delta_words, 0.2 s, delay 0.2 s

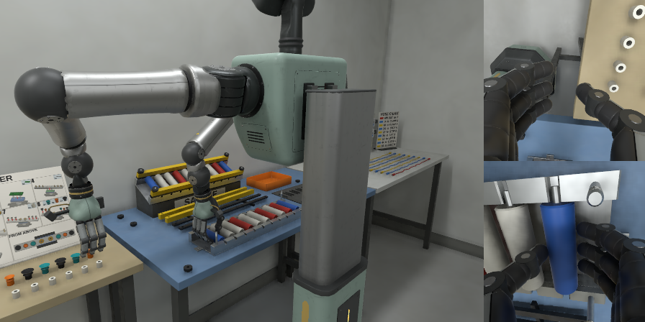R -106 537 1101, 15 98 14, -71 21 -67, 30, tips 0 -26 145, 23 21 147, 0 22 146, -23 22 147. L -424 450 844, 5 100 -4, -69 6 72, 24, tips 0 22 145, 23 -20 147, 0 -20 147, -23 -20 147. Base. Camera 579, 0 23 97, 100 0 0

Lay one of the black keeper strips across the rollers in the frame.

R left 7 up 44 near 6 open 8t500497500i500505500m500504500r500505500 L right 0 open 1t500500500i500500500m500500500r500500500 B500500500
